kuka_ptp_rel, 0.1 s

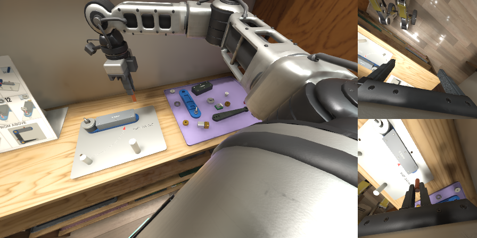R joints 98 37 -93 88 -84 93 4, 491 -171 155, -1 0 -100, 74 -67 0, 13. L joints 3 126 27 112 135 -99 34, 300 310 354, 0 0 -100, 0 100 0, 110. Torso joints 365. Base. Head -42 50. Camera 97 -52 433, 48 -43 -77, -67 -74 0

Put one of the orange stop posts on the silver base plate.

R: PTP_REL {A1 -1.01, A2 -4.84, A3 -0.22, A4 -6.24, A5 -0.57, A6 -0.75, A7 -1.13}
R: GRIP(0.2)
